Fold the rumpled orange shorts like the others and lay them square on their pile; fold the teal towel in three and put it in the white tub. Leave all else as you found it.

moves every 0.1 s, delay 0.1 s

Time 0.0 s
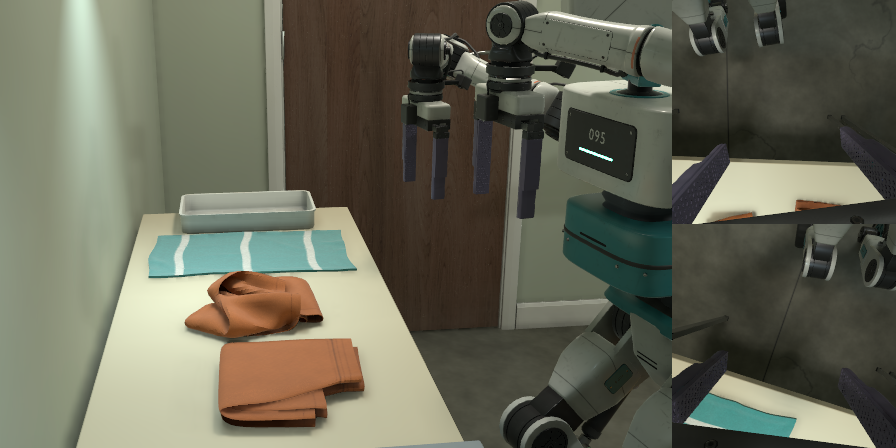C518 R540610657500600500530500405128e558554729 L560590564500600500531500405128e618535518

hold
B504500501
B515500502
B529500504
B542500506
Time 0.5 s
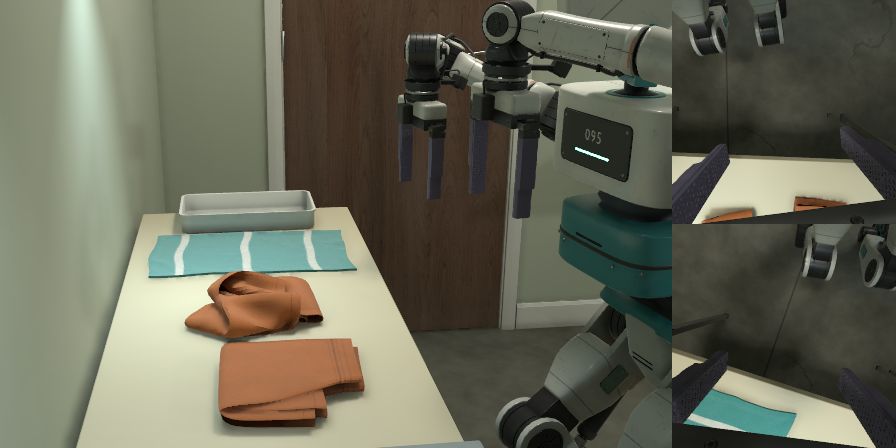C518 R534610655500600500531500405128e551554727 L555590562500600500531500405128e613535516

B552500507
B557501508
B558501508
B555500508
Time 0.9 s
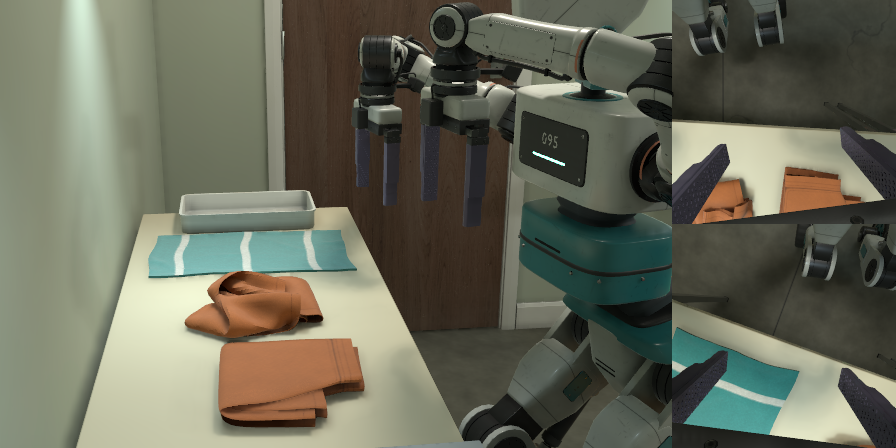C518 R507610642500600500534500406128e526554716 L530590550500600500534500406128e592535507

B548500507
B537500506
B524500504
B511500501
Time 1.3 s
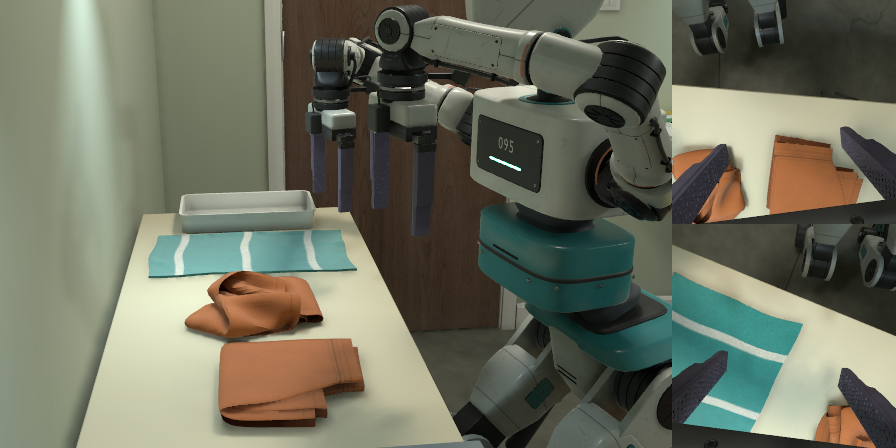C518 R493610636500600500535500406128e508554709 L518591544500600500535500406128e578535501

B508500490
B518500473
B532499457
R498502501 L497502500 B541498447
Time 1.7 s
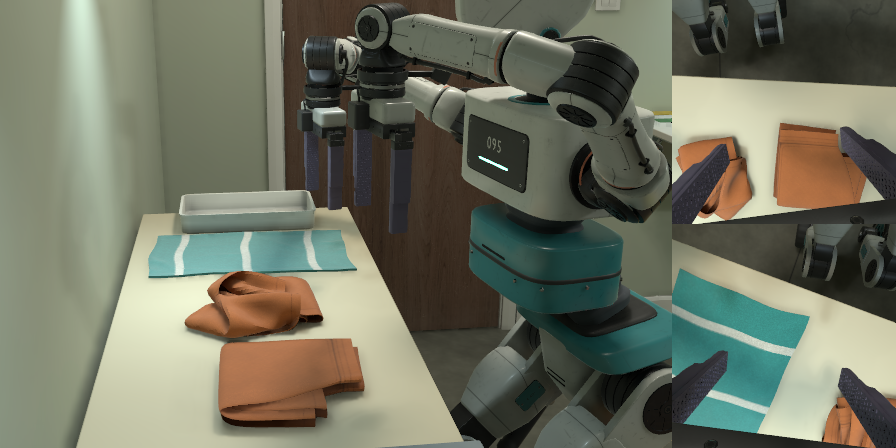C518 R488610641500600500528500404128e507554713 L506590548500600500528500404128e562535500

L498501501 B543498444
B538498450
B527499464
B512500483
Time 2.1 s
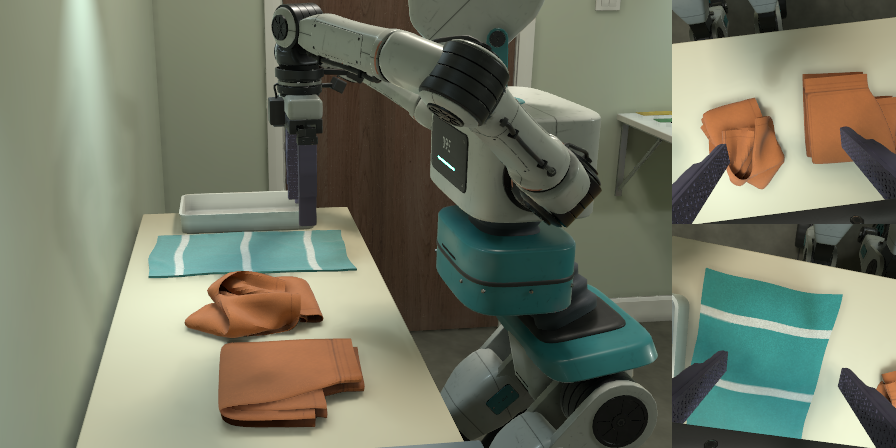C518 R476610655500600500513500401128e507554722 L479591560500600500513500401128e529535503

R501499499 L503499499
hold
hold
R499500500 L499500500
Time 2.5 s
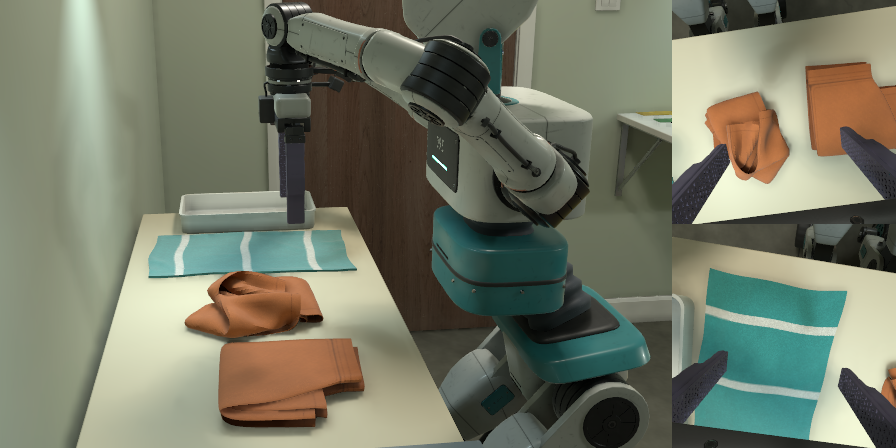C518 R477610654500600500513500401128e507554722 L480590559500600500513500401128e529535503

hold
hold
hold
R501500497500502500500 L501500497500497499500
R502500493500504500493 L502500493500494498500
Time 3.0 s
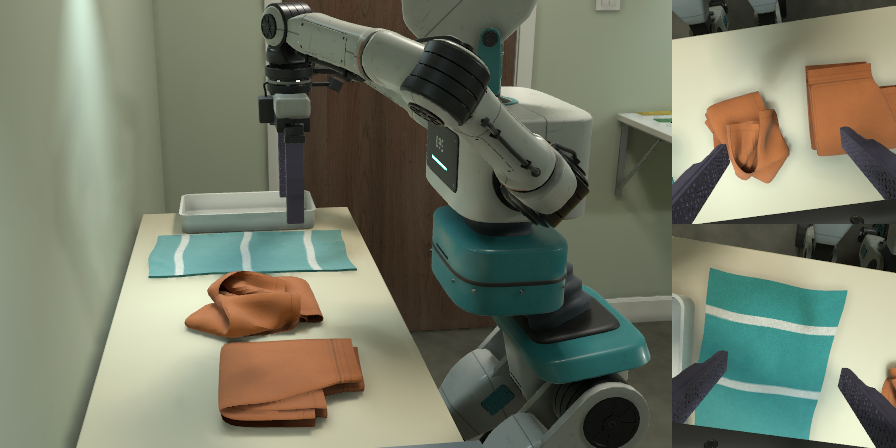C518 R477610654500600500512500401128e507554721 L480590559501600500515500401128e529535503

R503500489500506500500 L503500489501491497500
R503500486500508500487 L505500487502488497496
R504500483500509500500 L506499484502485497500
R504500482500510500482 L506499482501484496494
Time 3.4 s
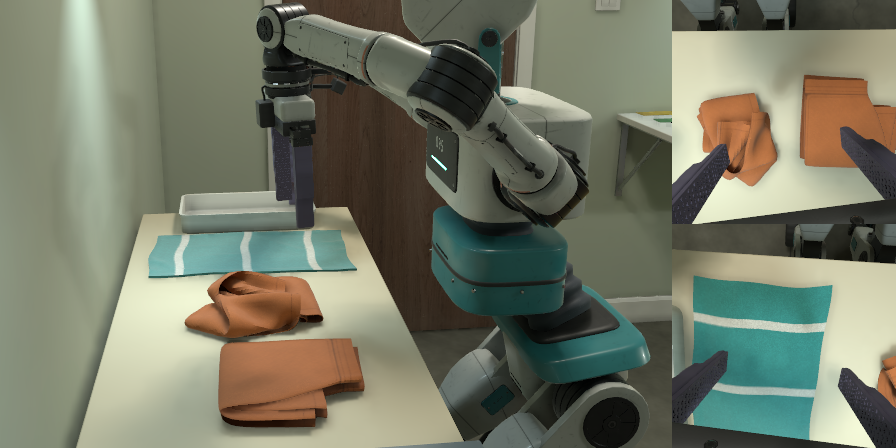C518 R478610648500600500500500400115e504551717 L482590553505600503532501405128e531537499

R504501482500511500500 L505500482502483495500
R504501482500511500494 L505500482502483495500
R504500481499511500500 L506500482502484496500e511502490
R504500481499511500494 L506500483503484496496e513502490
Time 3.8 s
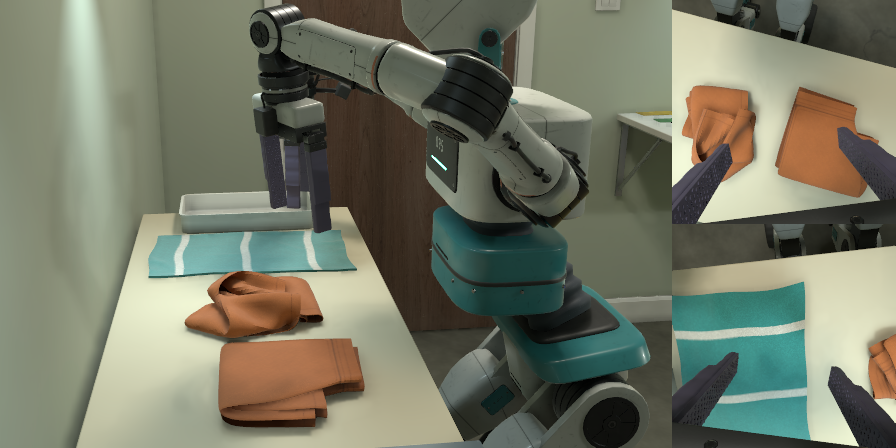C518 R480610639500600500483500401104e501548711 L484590545510599508556501417122e536538494

R504501481500510500500e495490484 L506499484503484496500
R504501480500510500494 L505500483503484496500
R505501480500511500500 L505500483503484496500
R505501480499511500494 L505500484504484497495
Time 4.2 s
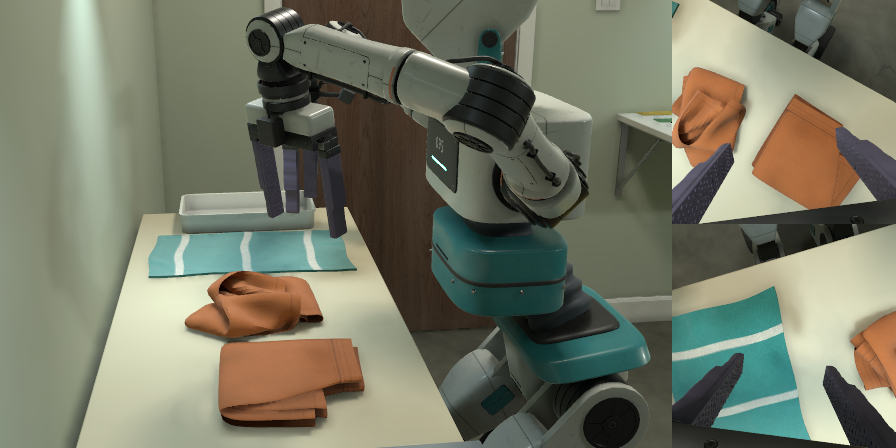C518 R482611629500600501465501406086e498544704 L487590536513598517577501436113e541541489

R504501479499511500500 L505500485504483497500
R504501478500511500494 L505500485504483497497
R504502478500512500500 L504500486504484497500
R505502478499512500493 L504500488504484497497
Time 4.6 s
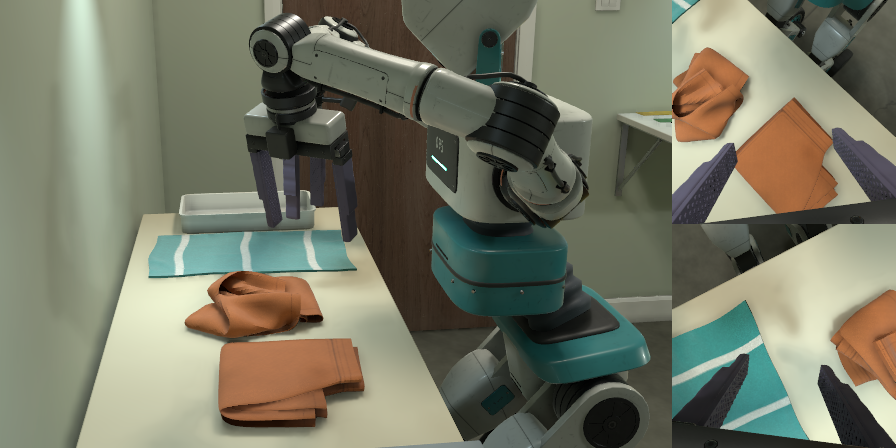C518 R484611620500600501448501414073e495542695 L489590530512596527591500458107e547546484

R504502477499512500500e497491479 L504500489505484497500
R504502477500511500495 L504501490506484498497
R504503477500511500500 L504501490506485499500
R504504479500511500495 L504501491506485500497
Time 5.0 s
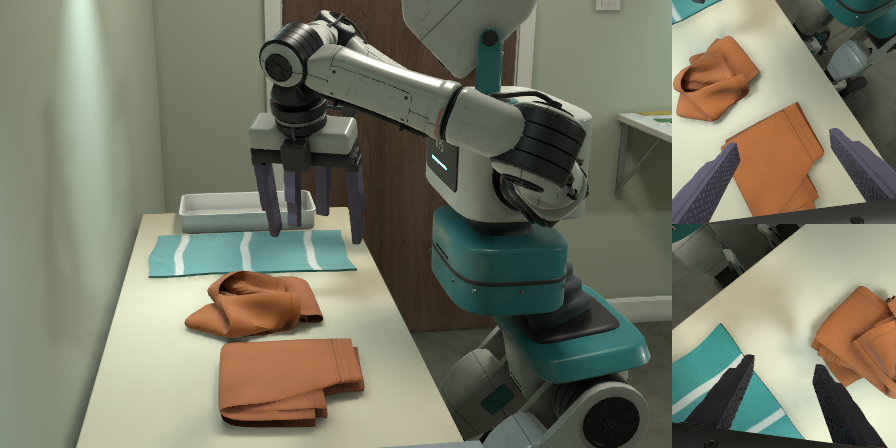C518 R485612611500600501436501423068e494538685 L491590526508593537598500478104e553551479

R503504480499510500500 L503501492507484501500
R503505481499510500496 L504502492508485501497e523516490
R503505482500509500500 L504502493508485501500
R503505482500509500496 L504502494508485501497
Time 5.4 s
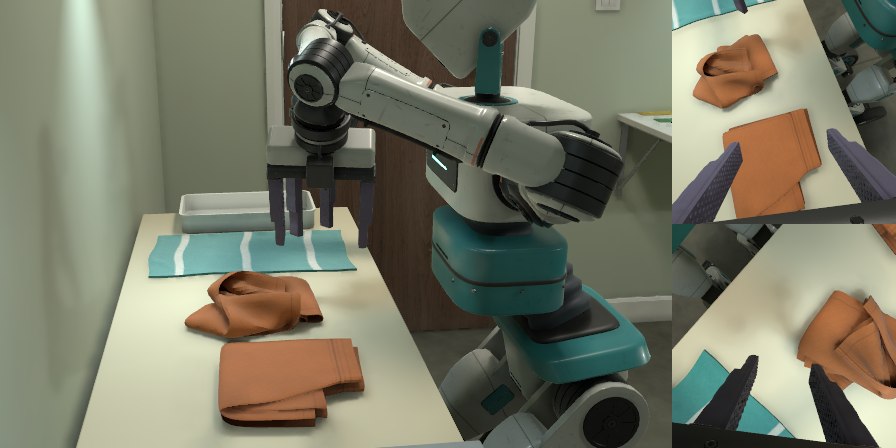C518 R487614602500600501425501434059e492538676 L492591523496588548600503503098e563558475

R503505483499509500500 L503503494508485502500
R502506484499508500496 L503503495508485503500
R502506485500508500500 L504502495508486503500
R502506485500508500497 L503502495509486503495
